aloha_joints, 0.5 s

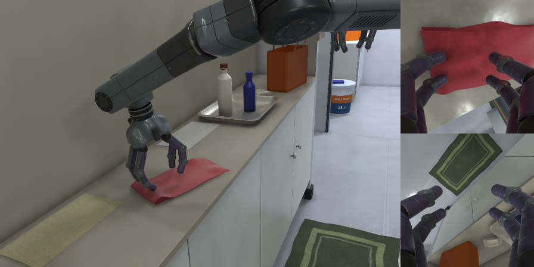R joints 95 30 -83 97 96 -99 -23, 644 -40 1124, 0 0 -100, 0 100 0, 79, tips 22 -49 176, 22 49 176, -22 49 176, -22 -49 176. L joints 42 99 -75 65 -56 68 -115, 408 750 886, 7 -18 -98, 30 -93 20, 70, tips 22 44 176, 22 -45 176, -22 -45 176, -22 44 176. Torso joints 676. Camera -434 884 1320, 89 -26 -36, -31 -95 -7
[0.726, 1.729, -1.309, 1.135, -0.984, 1.183, -2.005, 0.46, 0.022, 0.044, 0.176, 0.022, -0.045, 0.176, -0.022, -0.045, 0.176, -0.022, 0.044, 0.176, 1.661, 0.531, -1.447, 1.686, 1.669, -1.730, -0.403, 0.52, 0.022, -0.049, 0.176, 0.022, 0.049, 0.176, -0.022, 0.049, 0.176, -0.022, -0.049, 0.176, 0.676]

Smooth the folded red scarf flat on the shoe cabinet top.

[0.717, 1.707, -1.319, 1.072, -0.964, 1.188, -2.052, 0.46, 0.022, 0.044, 0.176, 0.022, -0.044, 0.176, -0.022, -0.045, 0.176, -0.022, 0.045, 0.176, 1.661, 0.530, -1.447, 1.685, 1.669, -1.730, -0.403, 0.53, 0.022, -0.050, 0.176, 0.022, 0.050, 0.176, -0.022, 0.050, 0.176, -0.022, -0.050, 0.176, 0.676]
